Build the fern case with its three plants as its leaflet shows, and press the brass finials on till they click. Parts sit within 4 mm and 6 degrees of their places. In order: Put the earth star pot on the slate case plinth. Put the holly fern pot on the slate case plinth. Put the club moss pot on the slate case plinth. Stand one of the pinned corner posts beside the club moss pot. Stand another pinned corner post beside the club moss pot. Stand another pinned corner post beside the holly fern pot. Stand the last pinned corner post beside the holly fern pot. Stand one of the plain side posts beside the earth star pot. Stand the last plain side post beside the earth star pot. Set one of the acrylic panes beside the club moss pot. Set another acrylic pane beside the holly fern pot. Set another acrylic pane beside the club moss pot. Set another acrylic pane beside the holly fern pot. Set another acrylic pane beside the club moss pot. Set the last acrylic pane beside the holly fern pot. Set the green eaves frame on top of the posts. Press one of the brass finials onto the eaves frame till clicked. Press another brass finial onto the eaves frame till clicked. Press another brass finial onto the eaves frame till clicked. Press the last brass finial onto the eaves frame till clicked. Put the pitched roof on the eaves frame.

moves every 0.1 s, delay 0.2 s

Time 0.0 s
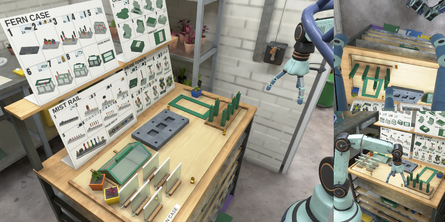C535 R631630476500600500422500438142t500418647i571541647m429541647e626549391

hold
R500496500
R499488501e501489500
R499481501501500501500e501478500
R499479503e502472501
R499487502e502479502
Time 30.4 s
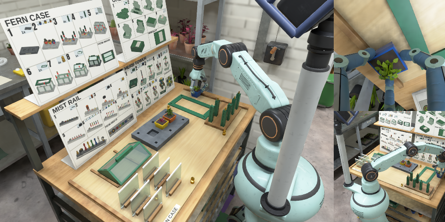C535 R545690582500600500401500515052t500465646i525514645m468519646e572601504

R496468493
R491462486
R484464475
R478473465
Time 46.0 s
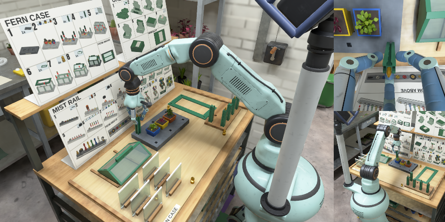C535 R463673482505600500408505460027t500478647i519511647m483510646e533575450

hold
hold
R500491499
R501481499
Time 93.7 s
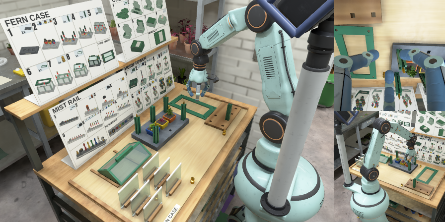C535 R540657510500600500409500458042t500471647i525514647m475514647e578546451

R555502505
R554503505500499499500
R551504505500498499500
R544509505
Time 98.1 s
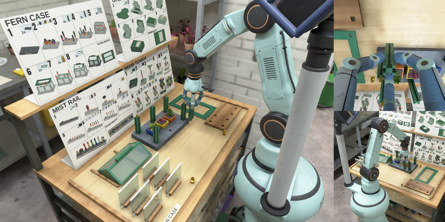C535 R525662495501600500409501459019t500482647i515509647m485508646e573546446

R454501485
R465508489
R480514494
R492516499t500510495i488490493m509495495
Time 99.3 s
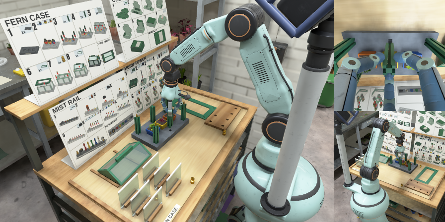C535 R504667487501600499408500461020t500482647i515509647m484509646e561552448

R500505497499501498500
R500503498
R500501500500500500500
hold
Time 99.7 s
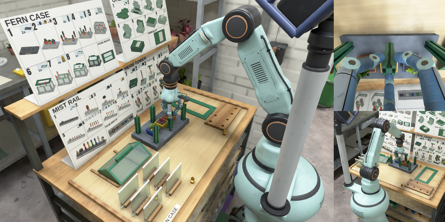C535 R504669486503600498408502462020t500482647i515509647m484509646e559553449

hold
R501499500501499500500
R501499501
hold
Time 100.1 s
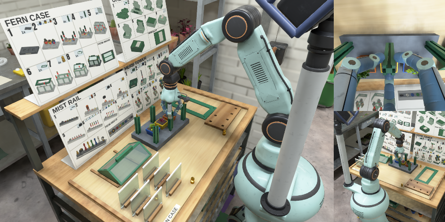C535 R504669486502600498408502462020t500482647i515509647m484509646e559553449

hold
hold
R500502500501500500500
R499504500
R499505500
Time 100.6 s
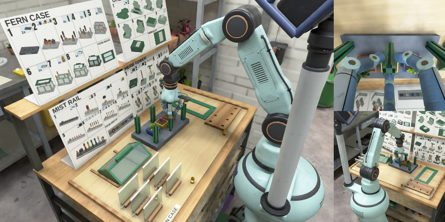C535 R504669487502600499408502461020t500482647i515509647m484509646e559553449

R499507500500500501500
R500509499m506495497
R500508500
R500505500
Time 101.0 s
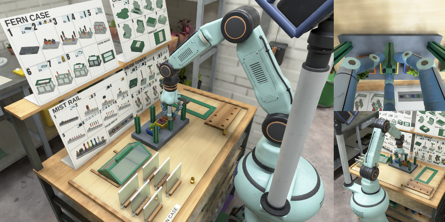C535 R504672487502600500408501461020t500482647i515509647m484509646e558553449

hold
Rt501510495i489491494m508495496
Rt501511494i488491493m510494495
Rt501509496i490493495m508495496
Rt500503499i497497498m502498499
Rt500499500i501500500m499501500
Rt500497500i503501500m497502500
Rt500495500i504502500m495503500
Rt500491500i508505500m492505500
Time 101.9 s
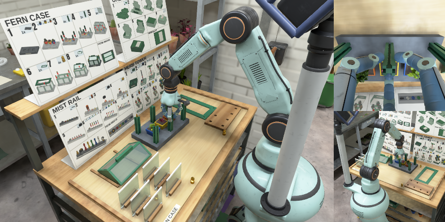C535 R504673486502600500408501461022t500481647i516510647m483509646e558554450

Rt500494500i506504500m495503501
hold
Ri501500500
hold
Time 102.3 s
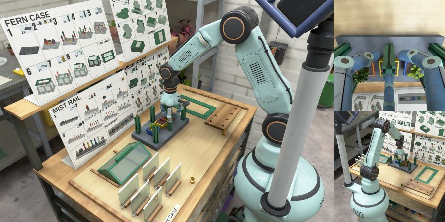C535 R504674486502600500408501461038t500473646i524514647m476513647e557554450

hold
R500491500
R500481499
R500471496
R498467492
R493468479
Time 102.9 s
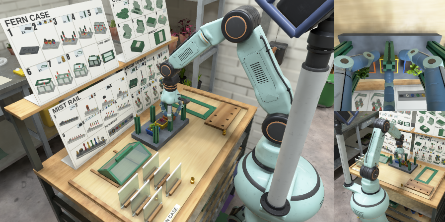C535 R504670486501600500408501461038t500473646i524513647m476513647e559553449

R489474466t500499500i501501500m499501500
R487486458500499500500
R486498455500498500500
R487504454499498500500
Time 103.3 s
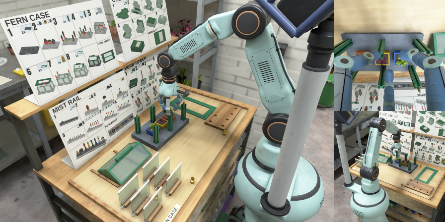C535 R501656475501600501408501461039t500472646i524514647m476513647e565547439

R489504453499498500500
R487503452499498501500
R485503451
R485505452499499501500
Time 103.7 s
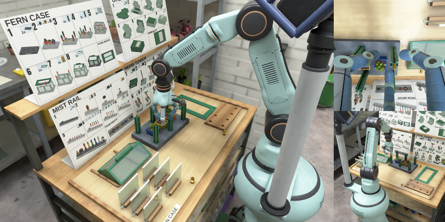C535 R495657455501600501409502458041t500472646i525514647m475514647e564546433

R485506452
R485507451499498500500
R485509453
R487518462499499501500
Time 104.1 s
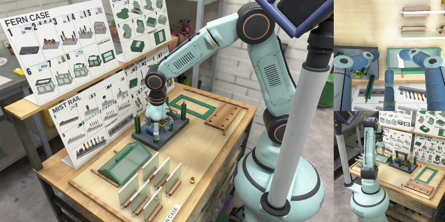C535 R490659436500600501410501457041t500472646i525514647m475514647e561547428

R490527474
R495525486
R499518495
R501510499
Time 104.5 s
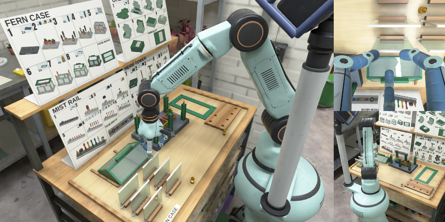C535 R484666419500600500411500455041t500472646i525514647m475514647e553551422

hold
hold
hold
R499508500
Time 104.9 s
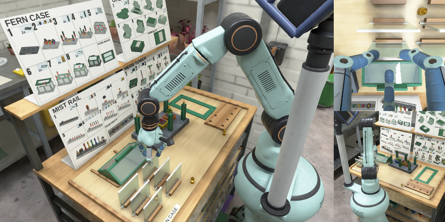C535 R484671418500600500411500455041t500472646i525514647m475514647e551553422

R499515501t500505500i495497500m505497500
R499517501
R499515501t500505500i495497500m505497500
R500509501t500505500i495497500m505497500
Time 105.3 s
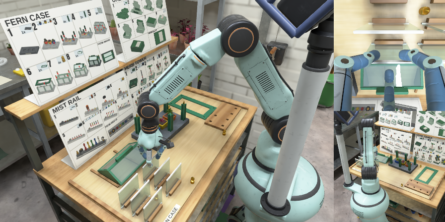C535 R484675418500600500411500455035t500475646i522513647m478513647e549554422

Rt500505500i495497500m505497500
Rt500505500i495497500m505497500
R500500500t500505500i495497499m506497499
Rt500505500i495497499m506497499
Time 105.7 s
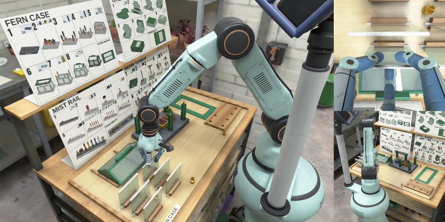C535 R484679419500600500411500455022t500481646i517509647m483509647e546556422

Rt500505500i495497500m505497500
Rt500505500m504498500
Rt500505500i496498500m504498500
Rt500500499i495497500m500500499
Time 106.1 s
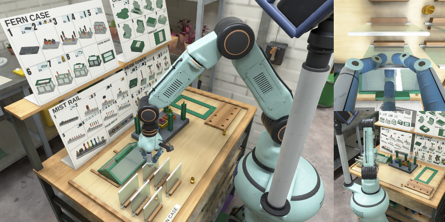C535 R484679419500600500411500455009t500487647i511506647m489506647e546556422

Rt500499499i495497499m500500499
Rt500499500i494497499
Rt500504499i495498497m506497497
Rt500508497i491496494m511494495
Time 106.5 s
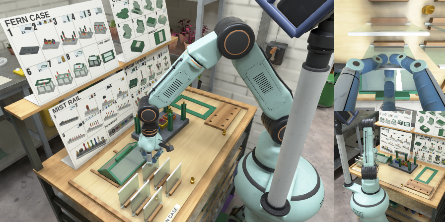C535 R484679419500600500411500455007t500488646i508504647m489506647e546556422

Rt500510495i488494491m515492492
R500498500
R500490501i489495493
R501481501
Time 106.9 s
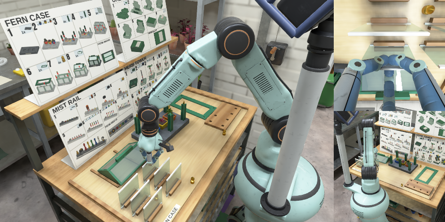C535 R484679419500600500411500455002t500491645i506502646m490505646e546556422

R500471500
R499463499
R499457502
R499455506
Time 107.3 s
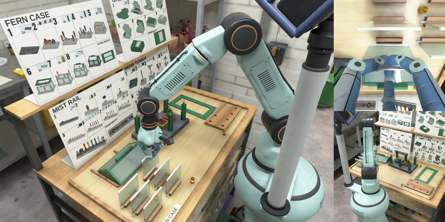C535 R484669419499600500411499455001t500491645i506502646m490505646e551553422

R499455514
R497458522
R495466532
R493475540499501500500
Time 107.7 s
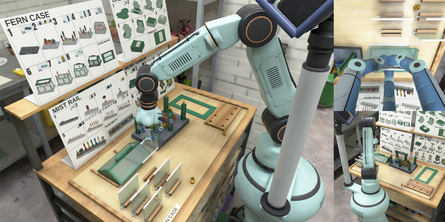C535 R483649423499600500411499455001t500491645i506502646m490505646e560547423

R493483545498501501500
R494488548498501501500
R494490549499501501500
R493491549499502501500
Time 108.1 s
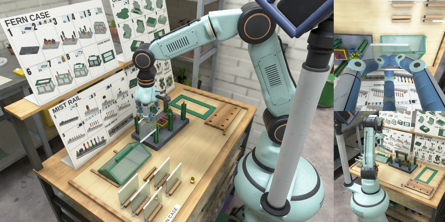C535 R480639441499600497410497456001t500491645i506502646m490505646e562547428

R494490549499502501500
R495490550499501501500
R495491550499501501500
R495493550499501502500
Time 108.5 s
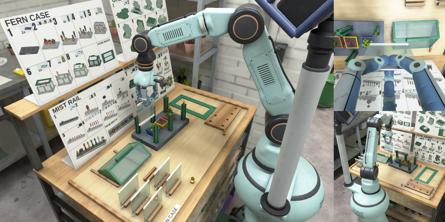C535 R478635462497600494409495458001t500491645i506502646m490505646e559549436

R495493551499501502500
R496496549498501501500
R496508540499501501500
R496520529
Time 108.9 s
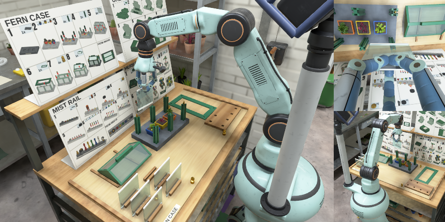C535 R475631486495599491409492460001t500491645i506502645m490505646e553557449

R497522514
R499518504
R500511500
hold
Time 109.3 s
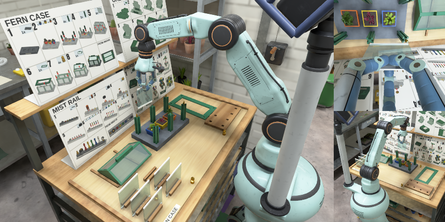C535 R474639494494599491409491460001t500491645i506502645m490505646e550561454

hold
hold
R500504499501501501500
R500508499502501503500
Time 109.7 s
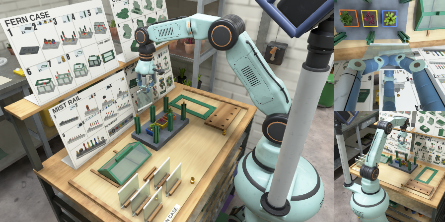C535 R474641494494599491409491460001t500491645i506502645m490505646e549561454

R500509498502501503500
R500508499502501502500
R499509499
R499509499
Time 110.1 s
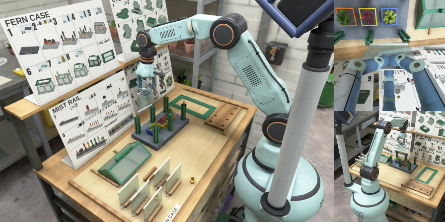C535 R474644494491599494408489462001t500491645i506502645m490505646e550560453

R500507500
R502505501
R501507500501500500500
R499510498503500499500
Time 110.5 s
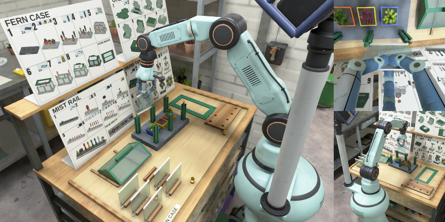C535 R474647494490599495408489462001t500491645i506502645m490505646e550560453

R497514496504500497500
R496516496505500496500
R497511497
hold
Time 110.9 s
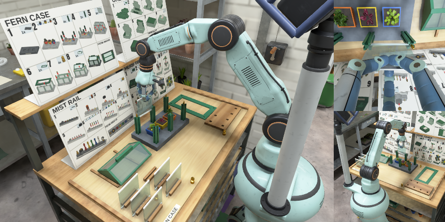C535 R473653493494600500408494461001t500491645i506502645m490505646e548562452

hold
hold
R500508500
R500517499501500500500
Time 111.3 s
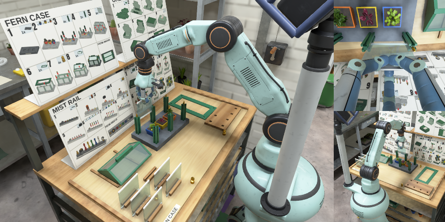C535 R473654493494600501408495461001t500491645i506502645m490505646e547562451

R501527499502500500500
R502531500502501500500
R501528500i489496493
R499523499501500500500m513492492
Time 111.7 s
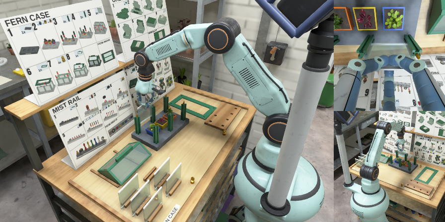C535 R473663492495600503408496461001t500491645i506502645m490505646e546563452

R499516499
R500510499i489497494
R501505500
R501502500
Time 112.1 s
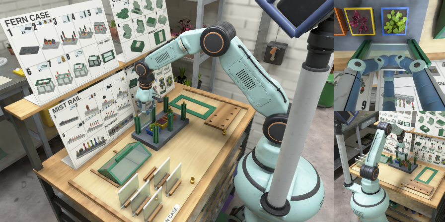C535 R473672492495600504408497462001t500491645i506502645m490505646e543566453

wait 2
Rt500505497i492497495m510494494
Rt500502499i497499498m504498498
Rt500499500i501500500m499500500
Rt500497500i503501500m497501500
Rt500495500i504502500m496502500
